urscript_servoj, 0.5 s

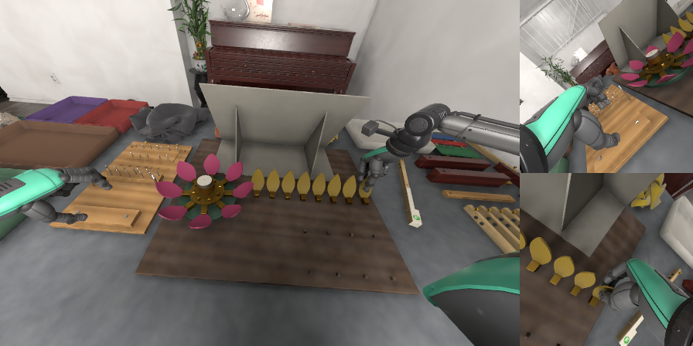R joints 58 100 -54 112 88 -73 36, 395 -449 54, -42 15 -89, 84 -31 -45, 0, tips 16 40 124, 25 52 126, 7 53 125, -10 41 58, -22 41 53. L joints 103 94 -103 127 97 -19 -16, 491 239 96, 33 -26 -91, -71 57 -42, 58, tips 15 -10 124, 24 -84 125, 6 -83 126, -10 -41 66, -21 -39 60. Torso joints 181. Base. Camera 173 -27 427, 66 -25 -71, -29 -95 6
servoj([1.0189, 1.7390, -0.9363, 1.9559, 1.5274, -1.2710, 0.6246]) # right
rq_move(255) # right
set_thumb([0.016, 0.040, 0.124]) # right
set_index([0.025, 0.052, 0.126]) # right
set_middle([0.007, 0.053, 0.125]) # right
set_ring([-0.010, 0.041, 0.058]) # right
set_little([-0.022, 0.041, 0.053]) # right
servoj([1.7954, 1.6446, -1.7950, 2.2166, 1.6902, -0.3377, -0.2780]) # left
rq_move(100) # left
set_thumb([0.015, -0.010, 0.124]) # left
set_index([0.024, -0.084, 0.125]) # left
set_middle([0.006, -0.083, 0.126]) # left
set_ring([-0.010, -0.041, 0.066]) # left
set_little([-0.021, -0.039, 0.060]) # left
set_torso([0.181])
set_base([0.000, 0.000, 0.0000])

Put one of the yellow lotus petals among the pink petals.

servoj([1.0333, 1.7423, -0.9094, 1.9564, 1.5447, -1.3096, 0.6194]) # right
set_thumb([0.020, 0.073, 0.107]) # right
set_index([0.019, 0.034, 0.117]) # right
set_middle([0.004, 0.036, 0.115]) # right
set_ring([-0.010, 0.043, 0.055]) # right
set_little([-0.022, 0.041, 0.051]) # right
rq_move(99) # left
set_thumb([0.016, -0.010, 0.124]) # left
set_index([0.024, -0.085, 0.125]) # left
set_middle([0.006, -0.084, 0.126]) # left
set_little([-0.022, -0.040, 0.059]) # left
set_base([0.000, 0.000, -0.0002])
